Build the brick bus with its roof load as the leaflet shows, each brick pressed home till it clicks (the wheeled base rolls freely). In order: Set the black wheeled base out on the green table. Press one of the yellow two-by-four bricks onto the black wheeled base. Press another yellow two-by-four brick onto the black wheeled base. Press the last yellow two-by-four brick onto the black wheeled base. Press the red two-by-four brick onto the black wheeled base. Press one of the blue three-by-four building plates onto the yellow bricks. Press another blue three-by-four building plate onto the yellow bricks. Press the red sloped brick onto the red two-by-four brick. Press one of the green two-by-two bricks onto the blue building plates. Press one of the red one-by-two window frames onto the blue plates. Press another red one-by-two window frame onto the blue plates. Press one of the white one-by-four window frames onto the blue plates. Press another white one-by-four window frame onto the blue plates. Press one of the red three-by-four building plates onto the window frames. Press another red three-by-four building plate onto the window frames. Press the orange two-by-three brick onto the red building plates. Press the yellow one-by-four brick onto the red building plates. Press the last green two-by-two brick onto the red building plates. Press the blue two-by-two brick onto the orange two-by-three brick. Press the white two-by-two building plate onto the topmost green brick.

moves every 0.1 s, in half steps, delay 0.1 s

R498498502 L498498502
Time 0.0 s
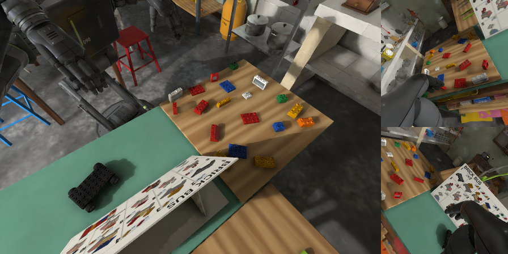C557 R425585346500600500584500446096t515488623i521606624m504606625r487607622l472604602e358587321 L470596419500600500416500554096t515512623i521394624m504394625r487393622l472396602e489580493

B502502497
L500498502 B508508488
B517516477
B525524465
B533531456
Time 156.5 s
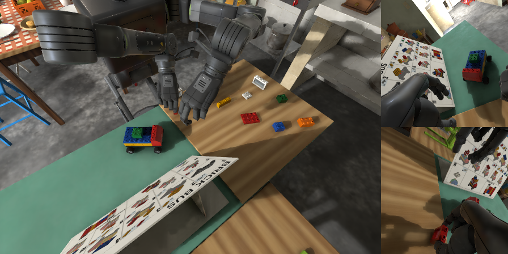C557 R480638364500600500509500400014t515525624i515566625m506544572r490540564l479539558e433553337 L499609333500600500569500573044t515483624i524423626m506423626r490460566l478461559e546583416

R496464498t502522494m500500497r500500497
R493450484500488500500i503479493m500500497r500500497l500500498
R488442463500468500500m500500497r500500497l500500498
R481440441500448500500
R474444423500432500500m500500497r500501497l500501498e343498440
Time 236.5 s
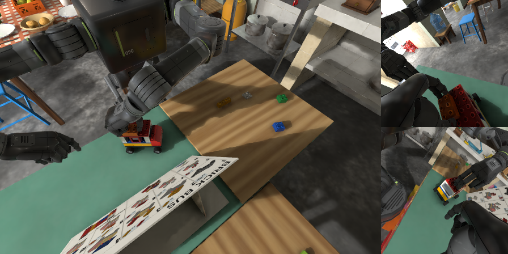C557 R401621304500600500589500545051t515501624i515592625m506543574r490540566l478539559e328588342 L447619326499600502600501501041t515482624i524426625m506426624r490458556l478458551e511581388

L504500502
hold
hold
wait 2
Rt500497500i500503500 L500500502t502476495i499513498m500512497r500499500
Rt500496500i500504500 L500498502t500492499i500504499m500504499r500499500
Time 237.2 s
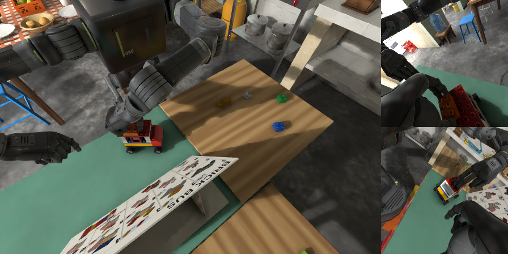C557 R401621304500600500589500545051t515501624i515592625m506543574r490540566l478539559e328589342 L448619326499600503600501501042t515482624i524426625m506426624r490458556l478458551e511581388

Lt500501500i500499500m500499500r500501500
Lt500501500r500501500
L500498504t500501500i500498500m500498500
L500494504t500501500i500498500m500498500
L502476504t500505500i500494500m500494500r500500501l500501501e494482500
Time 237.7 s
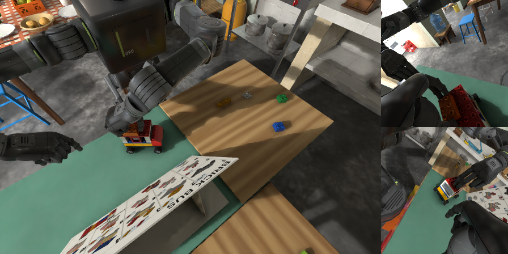C557 R401621304500600500589500545057t515497624i515596625m506543574r490540566l478539559e328589342 L448619326499600503600501501047t515485624i524424625m506423625r490458556l478458551e511581388

L502458504t500508500i500492500m500492500r500502503e492466502
L507456510t500506500r500501506l500501504e500460506
R502496504 L515464521t500502500e515470513
R515484511 L532474542500494500500m500499501r500500503l501501506e549478529
R535472522 L549482563500488500500r500500502e580492546
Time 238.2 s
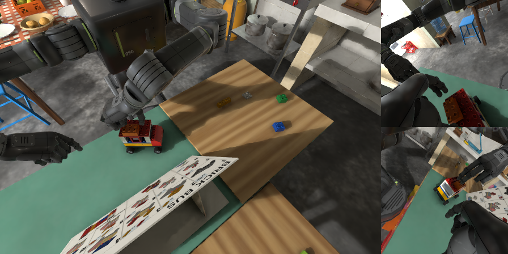C557 R401621304500600500589500545057t515497624i515596625m506543574r490540566l478539559e328588342 L450611328499600503600501502061t515491624i524415625m506415625r490459562l478460555e516573391

R560464535 L566488582498482500500r500500502l501501504
R580468546500498500500 L575494594500478500500
R595472555 L581498602500474500500r500500502e605498598
R603476561500498500500 L581500604500472500500r500500502e594492609
R607482564500496500500 L579504604500470500500e584490621
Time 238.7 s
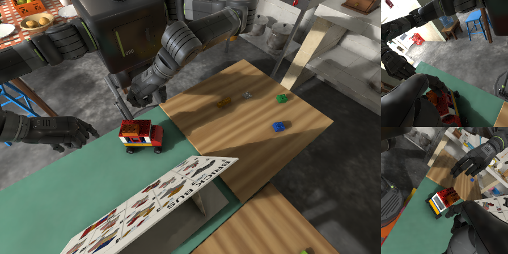C557 R420614314500600500589500546057t515497624i515596625m506543574r490540566l478539559e336584334 L468609350499600502598501521061t515491624i524415625m506415626r490459565l479461559e543573414

R609484564 L579504604500468500500e575496632
R611490564500496500500e574466456 L581508604500468500500e563504637
R611492564e582466460 L581510602500468500500e549512641
R611496564500496498500e590468461 L581512602500468498500e535516644
R609498566e598472465 L579514602502470498500e524522653
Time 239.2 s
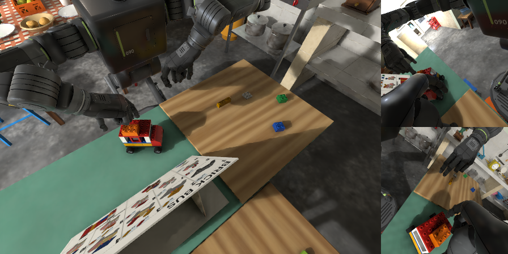C557 R449611330499600500587501549057t515497624i515596625m506543574r490540566l478539559e357576322 L489611377499600500588501548061t515491624i524415625m506415626r490459566l479461559e559574451

R609500564500496498500e606472471 L579516602502472498500e508526655
R611502564e613472478 L579516600500472498500
R611508564500496498500e617474484 L575520594500476498500
R609508562500496498500 L568522586502480500500
R609512562 L556520573502486500500
